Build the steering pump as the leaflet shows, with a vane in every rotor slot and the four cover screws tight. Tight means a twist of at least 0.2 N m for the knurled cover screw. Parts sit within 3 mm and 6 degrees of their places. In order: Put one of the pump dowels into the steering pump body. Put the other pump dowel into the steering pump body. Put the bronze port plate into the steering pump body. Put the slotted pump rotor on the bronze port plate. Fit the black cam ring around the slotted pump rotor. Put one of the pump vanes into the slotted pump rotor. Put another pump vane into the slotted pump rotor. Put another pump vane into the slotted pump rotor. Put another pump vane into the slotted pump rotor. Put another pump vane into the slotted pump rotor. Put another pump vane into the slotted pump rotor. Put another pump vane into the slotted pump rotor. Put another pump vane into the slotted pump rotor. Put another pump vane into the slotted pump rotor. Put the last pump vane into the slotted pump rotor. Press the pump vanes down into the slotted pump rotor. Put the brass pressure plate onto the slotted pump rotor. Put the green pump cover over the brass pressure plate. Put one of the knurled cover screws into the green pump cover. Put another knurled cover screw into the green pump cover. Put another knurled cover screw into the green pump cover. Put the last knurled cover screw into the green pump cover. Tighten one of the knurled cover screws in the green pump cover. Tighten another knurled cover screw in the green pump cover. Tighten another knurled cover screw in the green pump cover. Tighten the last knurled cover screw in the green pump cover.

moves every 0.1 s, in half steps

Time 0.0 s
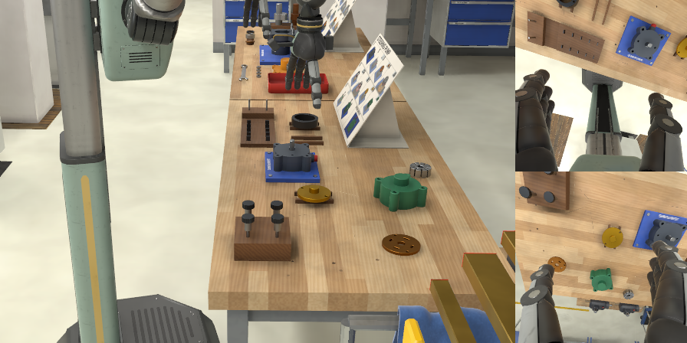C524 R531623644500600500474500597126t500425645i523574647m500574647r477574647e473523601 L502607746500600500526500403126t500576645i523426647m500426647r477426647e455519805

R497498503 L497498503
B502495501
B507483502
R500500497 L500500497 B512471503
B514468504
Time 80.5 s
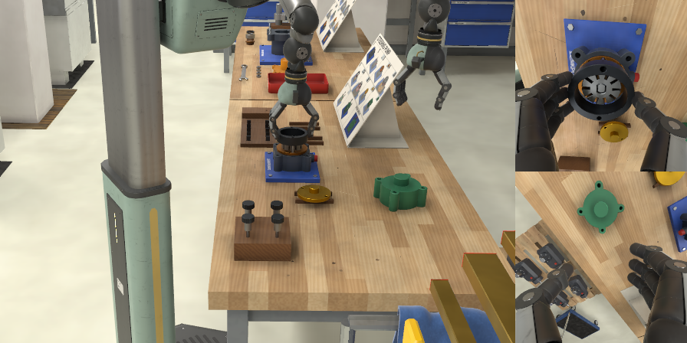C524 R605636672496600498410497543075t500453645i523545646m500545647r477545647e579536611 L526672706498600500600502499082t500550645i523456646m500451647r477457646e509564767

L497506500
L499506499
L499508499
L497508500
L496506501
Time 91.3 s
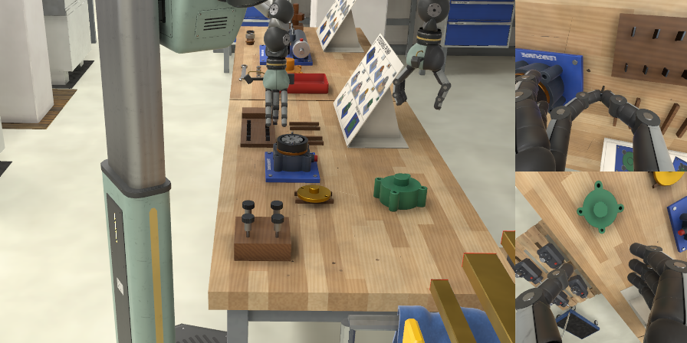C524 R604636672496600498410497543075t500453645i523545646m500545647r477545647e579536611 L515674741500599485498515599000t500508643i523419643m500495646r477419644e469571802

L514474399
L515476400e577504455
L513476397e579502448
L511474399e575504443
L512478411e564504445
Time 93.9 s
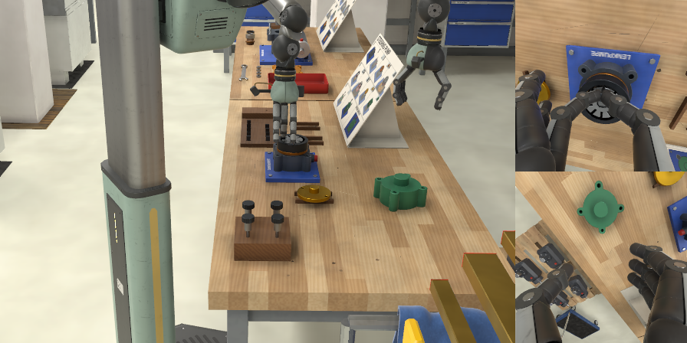C524 R605636672496600498410497543075t500453645i523545646m500545647r477545647e579536611 L520672706499599485498515599000t500508643i523422645m500495646r477422645e495577782

hold
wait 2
Lt500486493m500525485
Lt500499500m500501500
Lt500501500m500499500
hold
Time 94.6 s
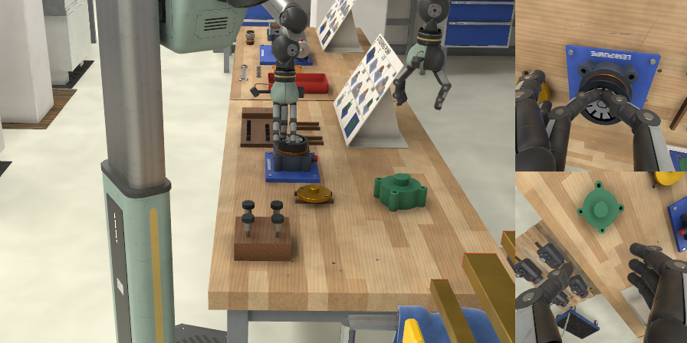C524 R605636672496600498410497543075t500453645i523545646m500545647r477545647e579536611 L520673706499599485498515599000t500509643i523422645m500492647r477422645e495577781

Lt500501499m500501499
Lm500501499
Lt500505500i500498499m500496499r500498499
Lt500509501i500488494m500492499r500487493
Lt500509502i500483491m500492500r500484490
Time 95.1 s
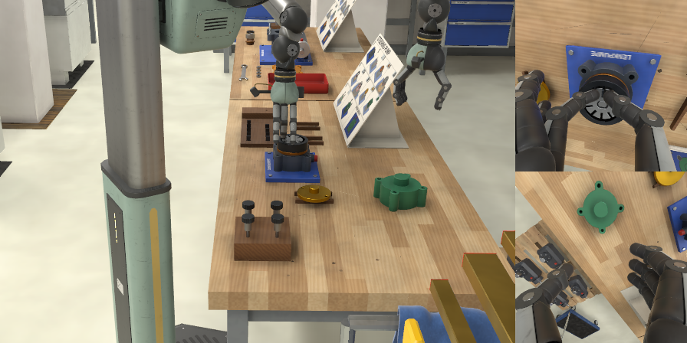C524 R605636672496600498410497543075t500453645i523545646m500545647r477545647e579536611 L520673706499599485499515599007t500514643i523418643m500489646r477419644e495577781

Lt500505502i500484490m500495501r500484490
L496492504t500501501i500489492r500488491
L494478508t500500501i500496496r500492494
L487478530i500497497r500494495
L477492564i500496497r500496497
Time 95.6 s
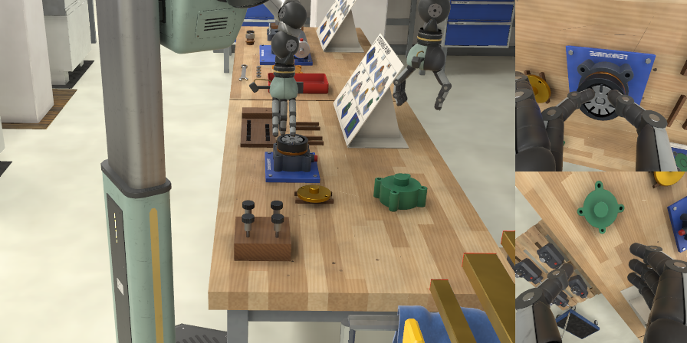C524 R605636672496600498410497543075t500453645i523545646m500545647r477545647e579536611 L519670709499599485498515599017t500518645i523405635m500484646r477400631e493575784

L470506589
L465512602r500499499e419482565
L465516604i500496497
L466518606i500496496
L468520602
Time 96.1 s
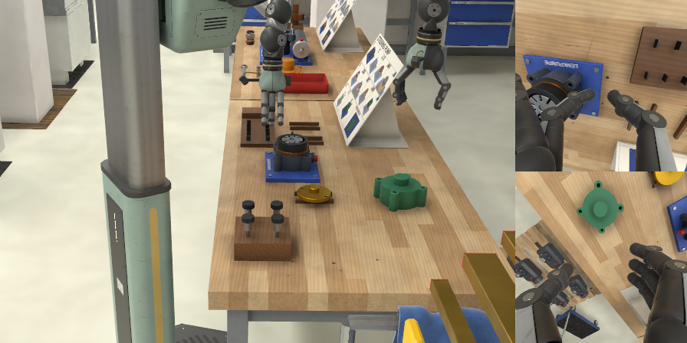C524 R604636673496600498410497543075t500453645i523545646m500545647r477545647e579536611 L511673736499599484499516599017t500518645i523400632m500484646r477398629e471571801

L466520600
L464518600
L465518602e427484523
L463518603501500499500e433482518
L465516602e436488512
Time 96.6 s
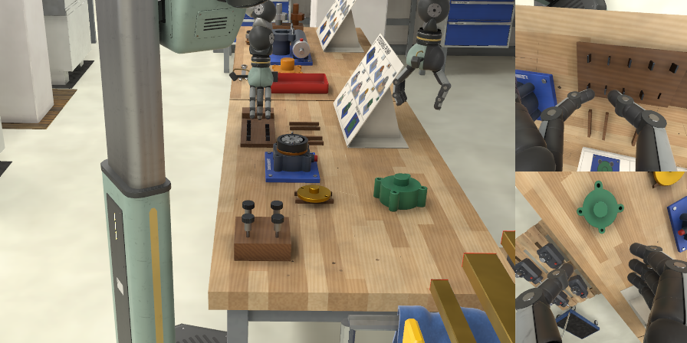C524 R604636672496600498410497543075t500453645i523545646m500545647r477545647e579536611 L502679765500599484499516599017t500518645i523398629m500484646r477398629e449568809

L465516599e443490508
L467518595e456492505
L472522579
L480530556
L489538529
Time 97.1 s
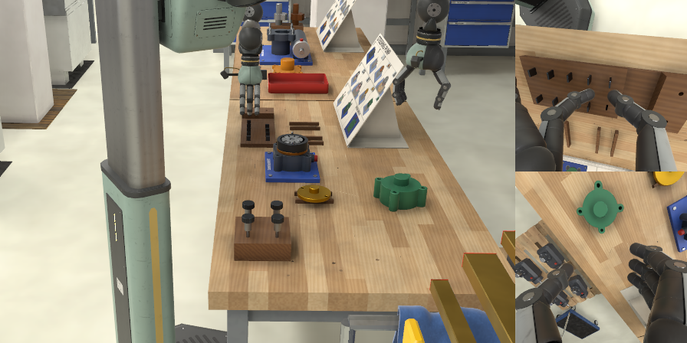C524 R604636673496600498410497543075t500453645i523545646m500545647r477545647e579536611 L494685788500599484499516599017t500518645i523398629m500484646r477398629e437567810

L497542508
L497532500
L499514499
hold
hold
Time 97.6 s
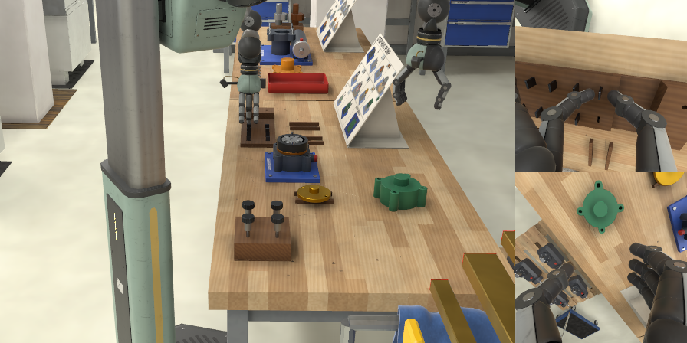C524 R605636673496600498410497543075t500453645i523545646m500545647r477545647e579536611 L494692790500599485499515599017t500518645i523398629m500484646r477398629e439570809

hold
hold
L499502496t500496500m500503500
L499504493t500495500m500505500
Lt500495500
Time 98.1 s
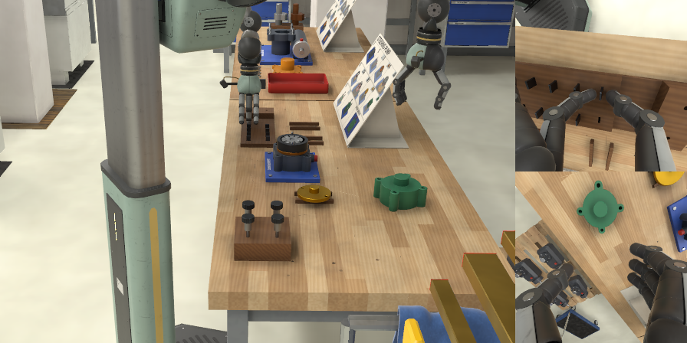C524 R604636673496600498410497543075t500453645i523545646m500545647r477545647e579536611 L494692789500599485499515599010t500515645i523398629m500487647r477398629e439571809

Lt500495500m500505500
Lt500495500m500505500
Lt500495500m500505500
Lt500495500m500505500
Lt500499500m500502499
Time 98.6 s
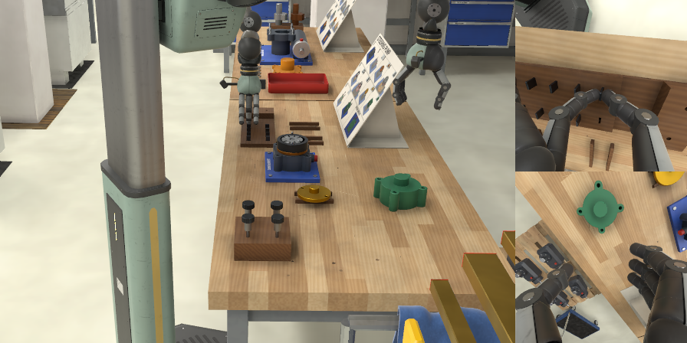C524 R604636673496600498410497543075t500453645i523545646m500545647r477545647e579536611 L494692789500599485499515599000t500509645i523398629m500491647r477398629e439571809

Lt500489494i500503503m500520489r500503503
Lt500478486i500505504m500535475r500505504
Lt500470479i500506505m500543464r500506505
Li500506505m500542466r500506505
L499484499t500472481i500506505r500506505
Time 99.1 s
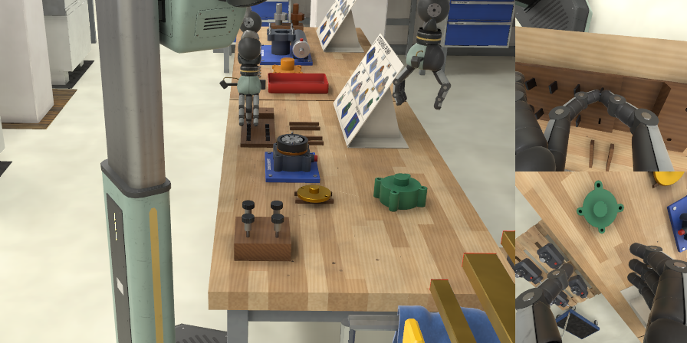C524 R604636673496600498410497543075t500453645i523545646m500545647r477545647e579536611 L494693789500599485499515599000t500507643i523404635m500493645r477404635e439571809

L497462497t500473482i500507505r500507505
L502448487501498499500i500507504r500507504
L509446471500494500500i500507504r500507504
L515454448500490500500i500507504r500507504e513484502
L524464425500484500500i500507504r500507504
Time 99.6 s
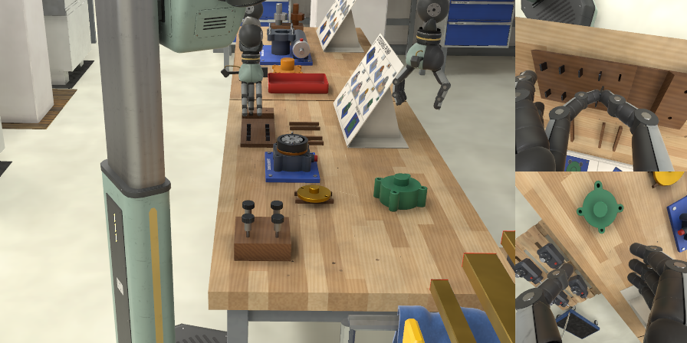C524 R604636673496600498410497543075t500453645i523545646m500545647r477545647e579536611 L496680781502599485493515599000t500507643i523415641m500493645r477415641e437566810

L528472408500480500500i500507504r500507504
L531480402499480501500
L531484402499480501500i500504502r500504502
L532484401500480500500e572514487
L529484401500480500500e579510483
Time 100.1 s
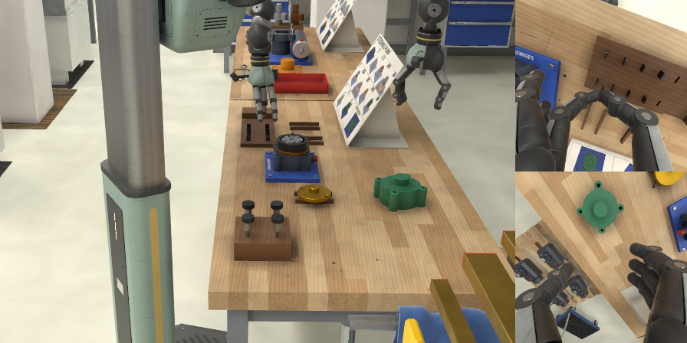C524 R605636673496600498410497543075t500453645i523545646m500545647r477545647e579536611 L505675754504599486474515595000t500507643i523421645m500493645r477421645e451569808

L529482401500480500500
L528482402500480500500
L530482405500480500500
L530482405499480499500
L529484404499478499500
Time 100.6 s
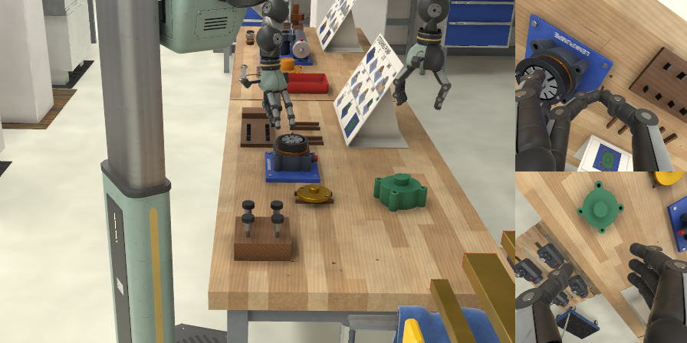C524 R605636672496600498410497543075t500453645i523545646m500545647r477545647e579536611 L514670727507599486456515589000t500507643i523422645m500493645r477422645e473574799

L528486405500478500500e588512442
L529482407500480500500e588506434
L524484413500482500500e574508439
L518492424500484500500e560512441
L511504447500488500500e539516454
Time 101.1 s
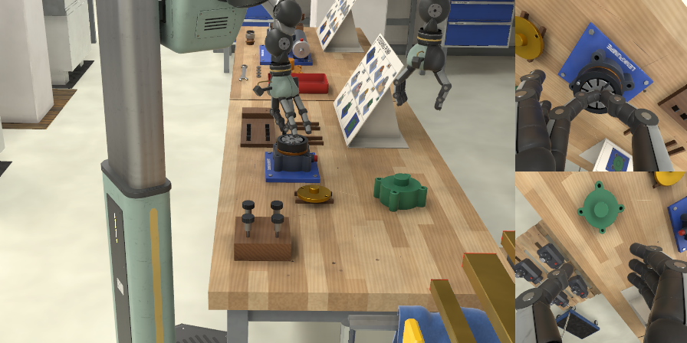C524 R605636672496600498410497543075t500453645i523545646m500545647r477545647e579536611 L521668704509599488441515580000t500507643i523422645m500493645r477422645e495577782

L506516473e517516477
L500520494
hold
hold
hold
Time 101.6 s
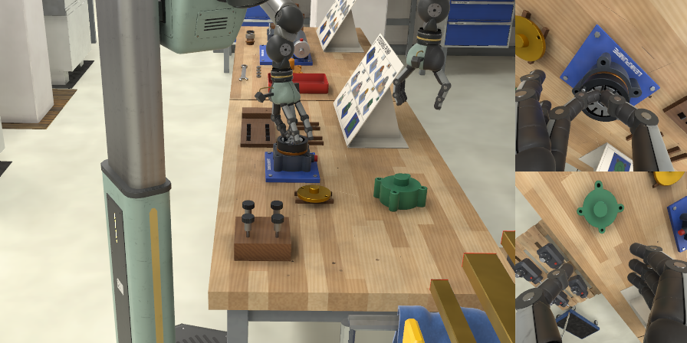C524 R605636672496600498410497543075t500453645i523545646m500545647r477545647e579536611 L521671703509599488440515579000t500507643i523422645m500493645r477422645e497580778

hold
L497496500
L497492500
L494492503499498499500
L493496504497498497500i500501500m500543465r500501500
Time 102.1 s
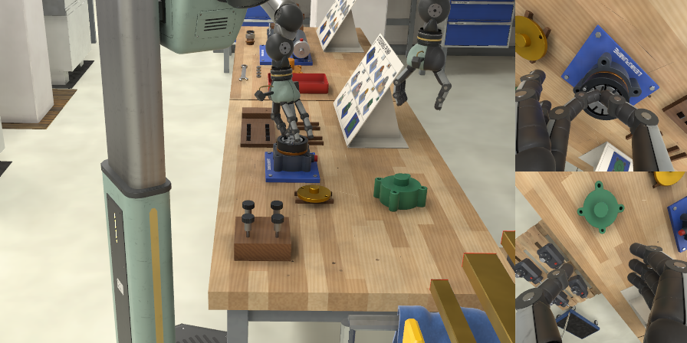C524 R605636672496600498410497543075t500453645i523545646m500545647r477545647e579536611 L521670703510599488440516578000t500507643i523422645m500493645r477422645e496579779

hold
hold
hold
hold
L497500500499500499500
L496502501497500497500
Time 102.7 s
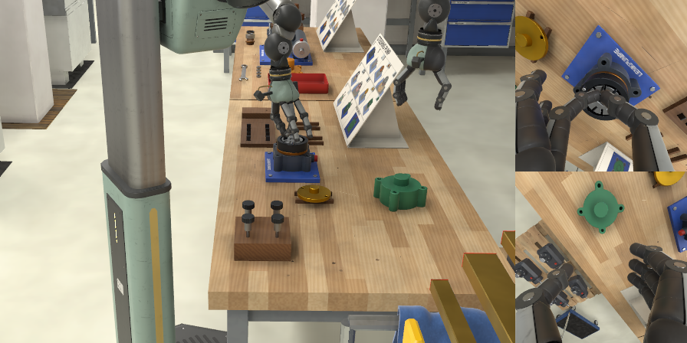C524 R605636672496600498410497543075t500453645i523545646m500545647r477545647e579536611 L521670703511598486440517578000t500507643i523423645m500493645r477423645e495580780

L496506501497500497500
L496508501
L497508503
L499508501
hold
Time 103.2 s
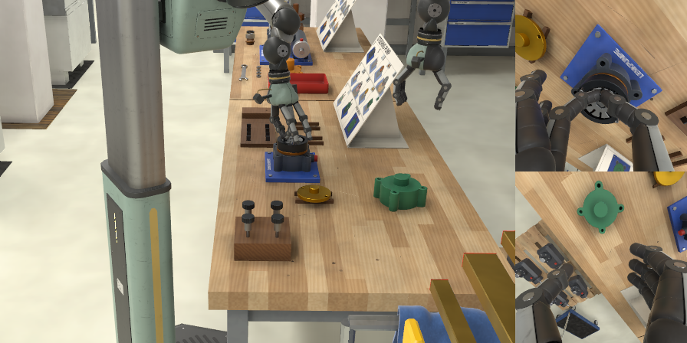C524 R605636672496600498410497543075t500453645i523545646m500545647r477545647e579536611 L521672703512598486440519578000t500507643i523423645m500493645r477423645e494581781

hold
hold
hold
Lt500486493m500525486
Lt500501500m500501500
Lm500499500
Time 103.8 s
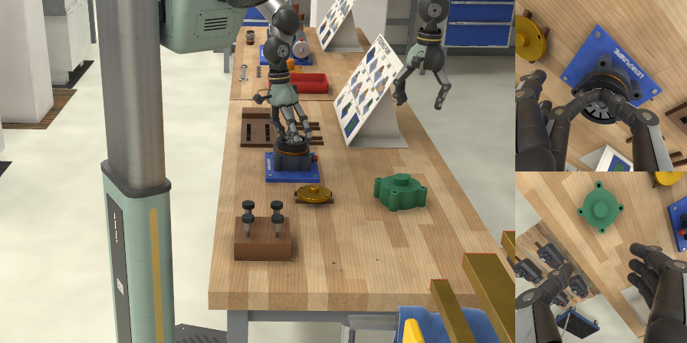C524 R605636672496600498410497543075t500453645i523545646m500545647r477545647e579536611 L521672703512598486440519578000t500509644i523423645m500492646r477423645e494582781

hold
Lt500500499m500500499
Lt500501499
Lt500505500i500498499m500496499r500498499
Lt500508501i500488494m500493500r500488494
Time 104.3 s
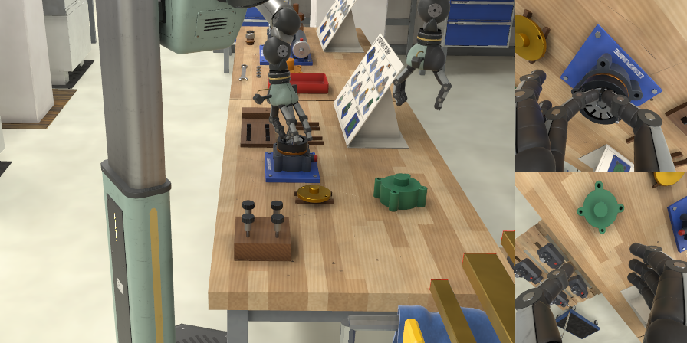C524 R605636672496600498410497543075t500453645i523545646m500545647r477545647e579536611 L521672703512598486440519578005t500511643i523422645m500489646r477422645e494582781

Lt500508501i500486492r500483491
Lt500505501i500486492m500496501r500484490
L496488501i500487491r500488491
L496468501i500490493r500491493
L495464515500504500500i500492494r500493495
